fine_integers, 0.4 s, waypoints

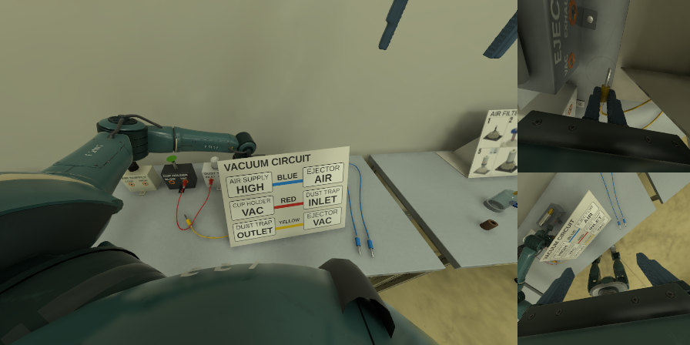R 451 -69 562, 0 0 -100, 0 -100 0, 110. L 479 282 68, -7 14 -99, -88 -47 -1, 13. Base. Head 24 46. Camera 103 33 604, 64 28 -72, 40 -92 0
45137,-6924,56186,31416,3,0,11000,47919,28234,6783,-26162,15692,1960,1258,0,0,0,4151,7991

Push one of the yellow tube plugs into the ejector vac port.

45117,-6917,56160,31419,4,-7,11000,48311,27688,6795,-28205,12186,1823,0,21,6,-3,4143,7971
